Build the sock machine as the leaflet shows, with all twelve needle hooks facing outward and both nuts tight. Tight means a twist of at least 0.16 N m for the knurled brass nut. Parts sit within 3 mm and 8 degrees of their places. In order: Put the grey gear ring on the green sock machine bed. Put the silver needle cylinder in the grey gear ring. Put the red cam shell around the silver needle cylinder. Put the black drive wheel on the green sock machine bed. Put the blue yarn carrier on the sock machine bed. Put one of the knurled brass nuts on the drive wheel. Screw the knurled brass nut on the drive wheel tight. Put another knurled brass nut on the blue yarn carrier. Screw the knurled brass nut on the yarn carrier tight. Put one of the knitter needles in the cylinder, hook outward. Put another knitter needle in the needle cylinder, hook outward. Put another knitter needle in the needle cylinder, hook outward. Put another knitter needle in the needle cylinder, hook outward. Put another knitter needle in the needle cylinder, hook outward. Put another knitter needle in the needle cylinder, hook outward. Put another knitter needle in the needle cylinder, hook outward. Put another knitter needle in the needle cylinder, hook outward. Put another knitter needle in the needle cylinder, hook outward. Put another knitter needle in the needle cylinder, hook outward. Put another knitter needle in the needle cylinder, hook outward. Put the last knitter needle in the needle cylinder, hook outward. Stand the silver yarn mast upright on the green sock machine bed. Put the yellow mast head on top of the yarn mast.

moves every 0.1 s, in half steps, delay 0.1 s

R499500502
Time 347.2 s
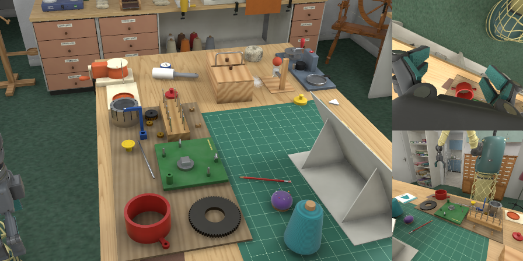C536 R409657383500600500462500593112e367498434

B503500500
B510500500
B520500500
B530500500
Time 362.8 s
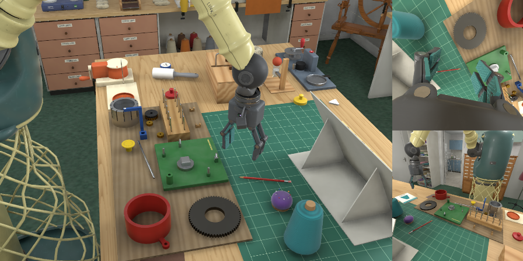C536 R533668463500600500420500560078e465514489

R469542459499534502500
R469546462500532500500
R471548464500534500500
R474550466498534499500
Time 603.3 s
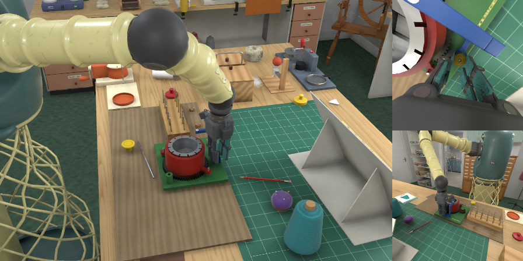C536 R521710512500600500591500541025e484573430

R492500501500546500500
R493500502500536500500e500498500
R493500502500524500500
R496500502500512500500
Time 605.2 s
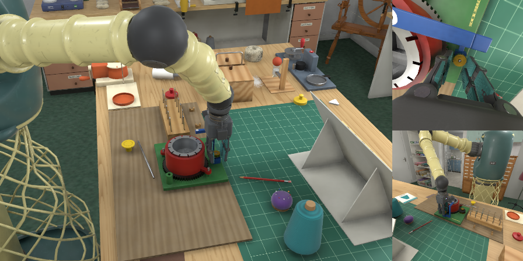C536 R521710512500600500594500534032e484573430

R506500505499426502500
R506500505500426500500e503510500
R506498508500426500500
R503500508500426500500e502508501
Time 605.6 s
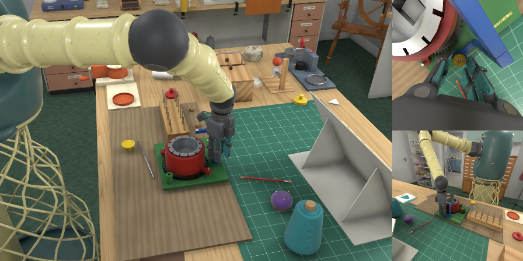C536 R522710513500600500567500575032e484574430

R502500510500426500500
R502500510500426500500e503508500
R502496510500426500500
R499500510500426500500e503508503
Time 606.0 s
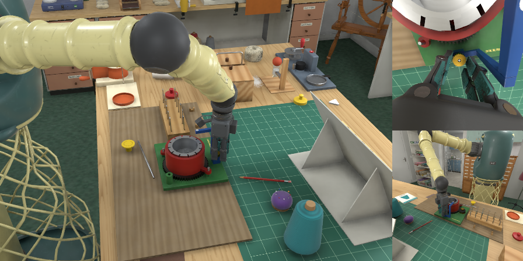C536 R523710515499600500510500599032e485576431

R498500511500428500500
R498498509500444500500
R499498507501462498500
R497500503500480500500e498506496
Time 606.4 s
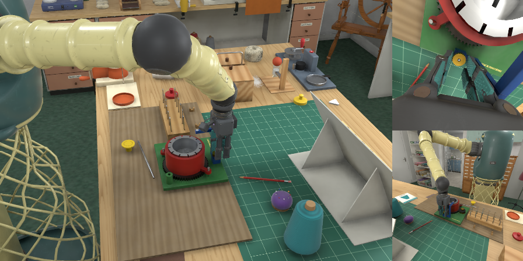C536 R523710517500600500464500593032e485576432

R499500502500492500489
hold
hold
hold
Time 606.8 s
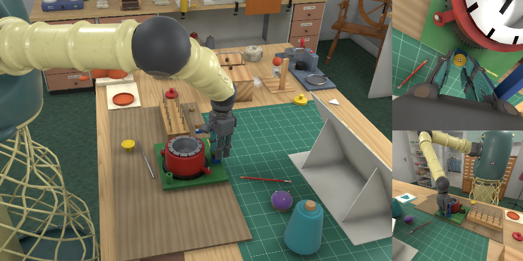C536 R523710517500600500458500591026e485577431

R499498502500502500500
R499498502500512500500
R500498500500524500500
R498498499500534500500
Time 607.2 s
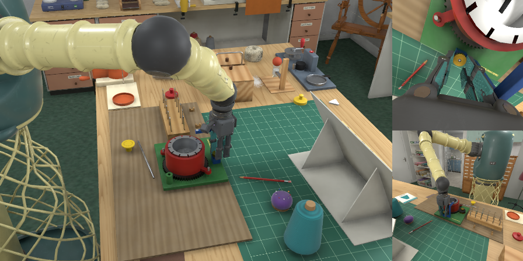C536 R523710516500600500461500592026e485577431

R500498497500544500500e498498496
R498498496500548500500
R498498496500548500500
R498498496500548500500e498498496
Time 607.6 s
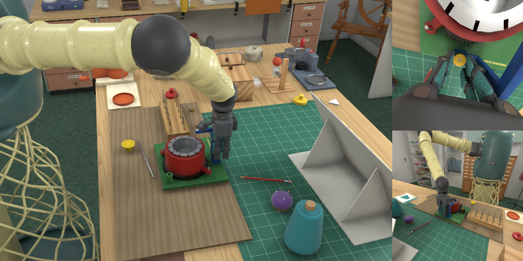C536 R523710515500600500495500600026e485576431

R498498496500548500500
R495498496500548500500
R495498496500548500500e498496499
R495498496500546500500
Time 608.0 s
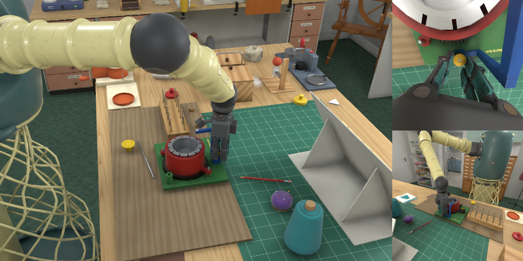C536 R523710514500600500530500595026e485575430

R495498496500546500500e498498496
R494498498500548500500
R494498498500548500500
R494498498499546502500e497498497
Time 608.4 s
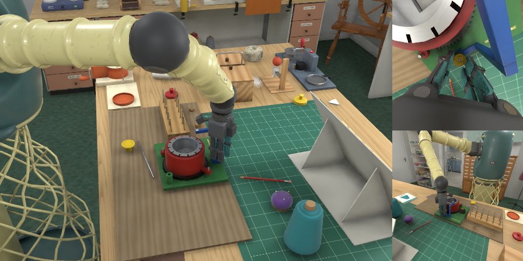C536 R523710513500600500558500582026e484575430

R494498498499546502500
R491498498500548500500
R493498499500548500500e500496497
R493498499500546500500
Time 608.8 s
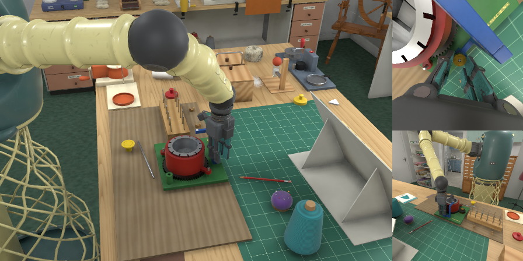C536 R522710512500600500585500552026e484574430

R492498501500546500500
R492498501502546501500
R492498501502544501500e498500499
R493498502500536500500
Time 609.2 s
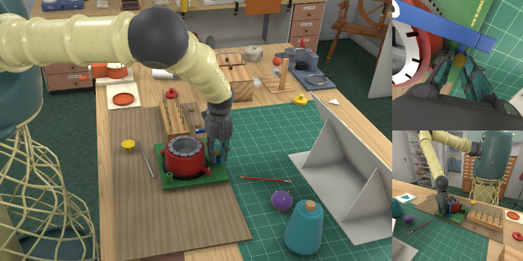C536 R521710512500600500597500524026e484572430

R493498502499526502500
hold
hold
R496498502500500500500
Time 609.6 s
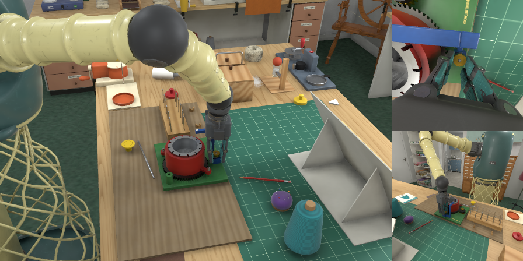C536 R520710512500600500600500504026e484572431

hold
hold
hold
R497496503502498501515
R497496503502498501506
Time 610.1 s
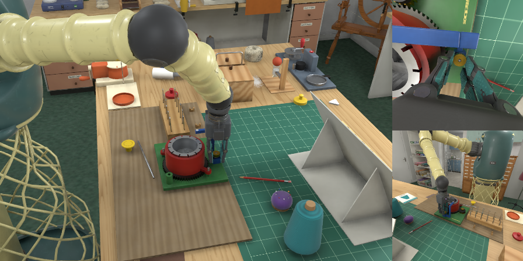C536 R520710512500600500600500504026e484572431

hold
hold
R500498500500496500500
R503500500500482500500e498506496
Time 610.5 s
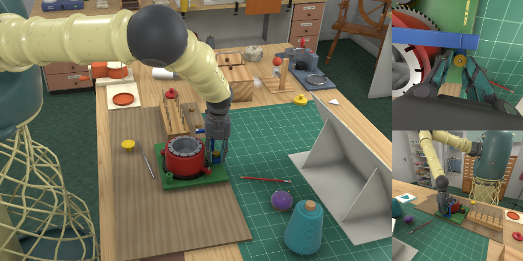C536 R520710512500600500600500504032e484572430

R503500500500466500500
R504498501500446500500e500508497
R507496504500432500500
R508500507500428500500e503508500
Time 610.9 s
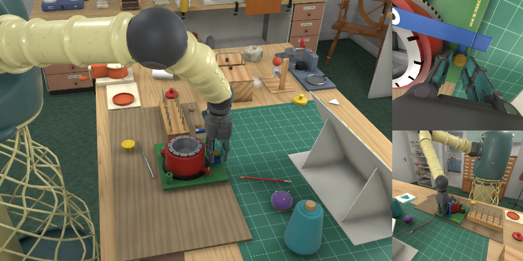C536 R521710512500600500596500528032e483573430

R508500507500426500500
R506500505500426500500e503508500
R506498508500426500500
R505500510500426500500e502508501
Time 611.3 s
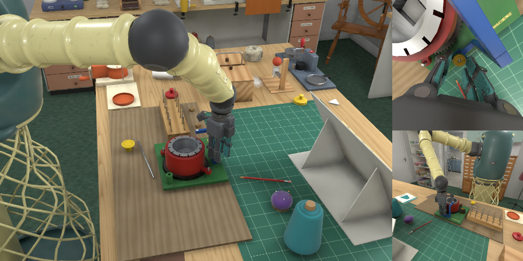C536 R522710513499600500567501574032e484574430

R502500510500426500500
R501500508500426500500e503508500
R502498510501426498500
R499500510501426498500e503506503
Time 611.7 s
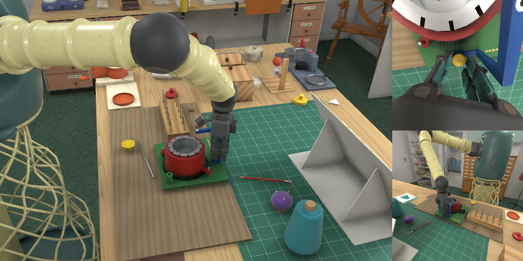C536 R523710515499600500517500599032e485576431

R499500510500428500500
R498498509500442500500e502506501
R499498507500460500500
R497500503500480500500
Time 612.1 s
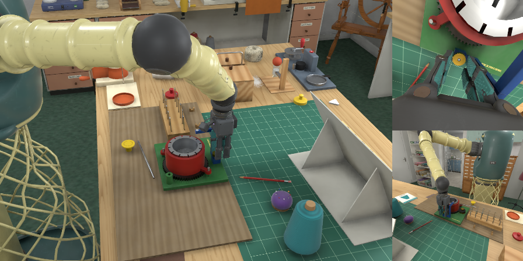C536 R523710517500600500467500594032e485577431

R499500502500494500487
hold
hold
hold
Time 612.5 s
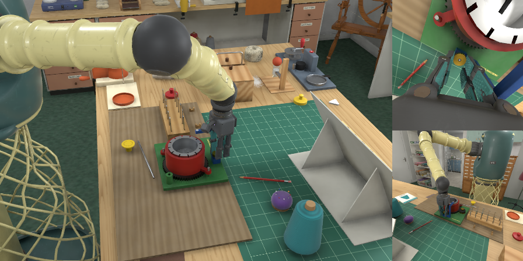C536 R523710517499600500458500591025e485577431

R499498504500502500500
R499498502500512500500
R500498500501524498500
R498498499500536500500e498500496
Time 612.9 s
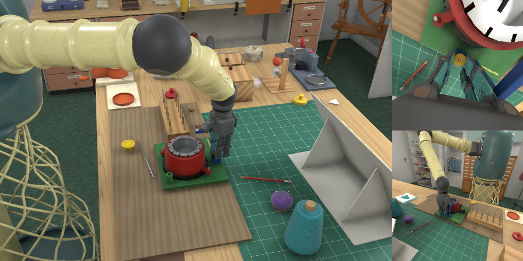C536 R523710516500600500464500593025e485577431

R500498497500542500500
R500498497500546500500
R498498496500548500500e497498497
R498498496500548500500
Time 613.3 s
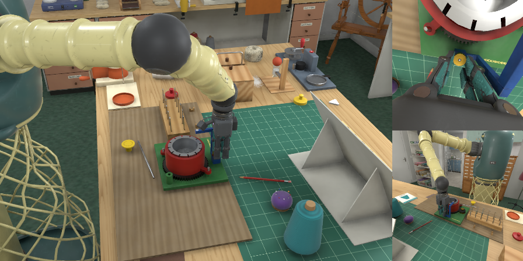C536 R523710515500600500499500600025e485576431

R498498496500548500500
R497498497500548500500e500496497
R497498497500548500500
R495498496500548500500
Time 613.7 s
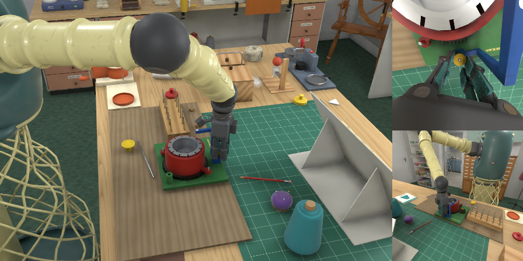C536 R523710514500600500534500594025e485575430

R494498498500548500500e497498497
R494498498500548500500
R494498498500548500500
R494498498500546500500e498498499
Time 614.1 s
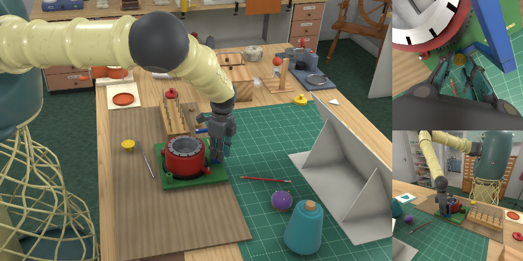C536 R523710513500600500561500579025e484575430

R493498499500546500500
R493498499500548500500
R493498499500548500500e498498499
R493498499500546500500
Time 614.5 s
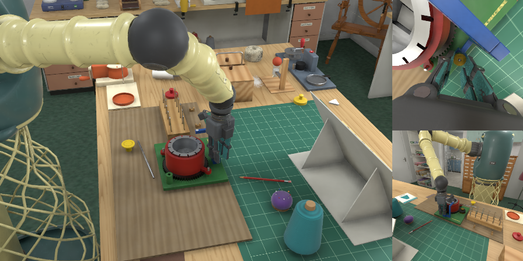C536 R522710512500600500587500549025e484573430

R493498499500546500500
R492498501500546500500e500496500
R492498501500546500500
R493498502500536500500
